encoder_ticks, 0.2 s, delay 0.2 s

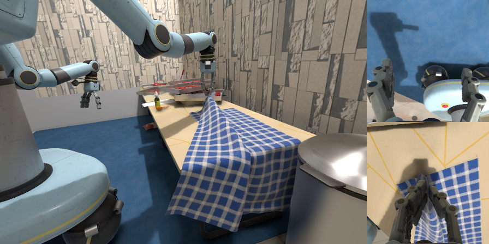R joints 58 16 59 13 -97 -33, 649 -382 423, 1 1 -100, 43 -90 0, 3. L joints 31 0 89 0 -114 0, 465 241 359, -24 0 -97, 0 -100 0, 104. Torso joints 90. Camera -158 -704 582, 82 47 -32, 48 -88 -7
2703,2225,2720,2196,950,1668,3,2401,2049,3065,2050,755,2048,104,90

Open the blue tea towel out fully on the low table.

2663,2237,2830,2260,914,1698,6,2401,2049,3065,2050,755,2048,104,90
